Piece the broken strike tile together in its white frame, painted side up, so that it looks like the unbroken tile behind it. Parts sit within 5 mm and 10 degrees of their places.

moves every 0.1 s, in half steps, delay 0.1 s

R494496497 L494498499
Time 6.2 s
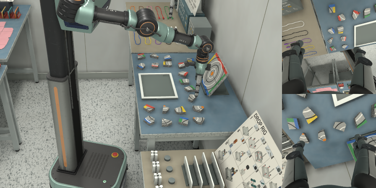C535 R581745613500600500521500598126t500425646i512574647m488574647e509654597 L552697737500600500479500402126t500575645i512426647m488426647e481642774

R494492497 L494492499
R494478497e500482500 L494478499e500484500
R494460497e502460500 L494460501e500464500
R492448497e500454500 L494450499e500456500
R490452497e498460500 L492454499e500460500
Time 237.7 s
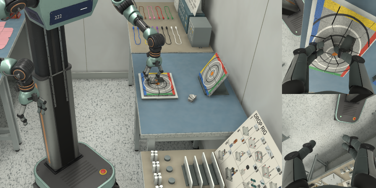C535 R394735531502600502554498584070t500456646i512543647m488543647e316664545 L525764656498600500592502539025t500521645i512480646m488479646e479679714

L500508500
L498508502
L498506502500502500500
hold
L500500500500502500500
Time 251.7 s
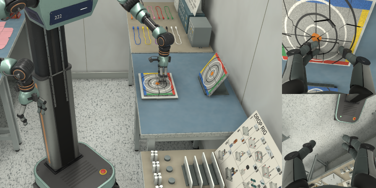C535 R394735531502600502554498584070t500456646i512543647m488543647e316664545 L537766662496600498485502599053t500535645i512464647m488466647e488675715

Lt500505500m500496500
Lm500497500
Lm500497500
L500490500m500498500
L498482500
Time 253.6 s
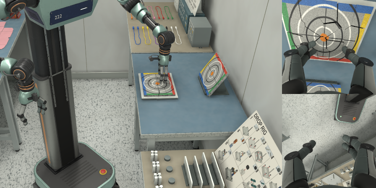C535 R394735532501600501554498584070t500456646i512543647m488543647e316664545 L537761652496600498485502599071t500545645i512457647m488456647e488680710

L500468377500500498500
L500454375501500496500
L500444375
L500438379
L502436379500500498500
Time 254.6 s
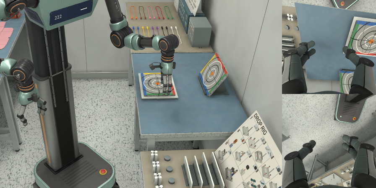C535 R394736531501600502554498584070t500456646i512543647m488543647e316664545 L536736595500600498485502599073t500545645i512456647m488456647e482699652

L500488488
hold
hold
L500498502
L500498502
hold
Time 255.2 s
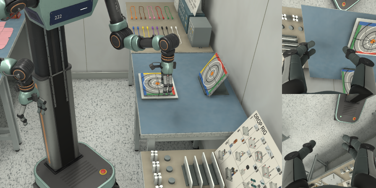C535 R394735531502600502554498584070t500456646i512543647m488543647e316664545 L536734592500600498485502599073t500545645i512456647m488456647e482698646

hold
hold
hold
hold
hold
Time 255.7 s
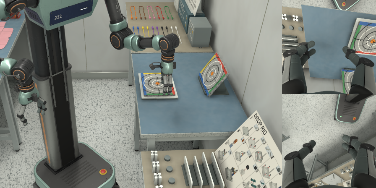C535 R394736531502600502554498584070t500456646i512543647m488543647e316664545 L536733592500600498485502599073t500545645i512456647m488456647e482698646

hold
hold
hold
hold
hold
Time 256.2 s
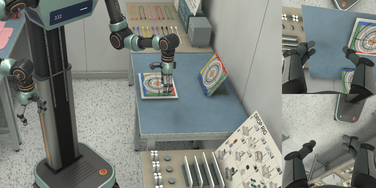C535 R394736531502600502554498584070t500456646i512543647m488543647e316664545 L536734592500600498485502599073t500545645i512456647m488456647e482698646

done
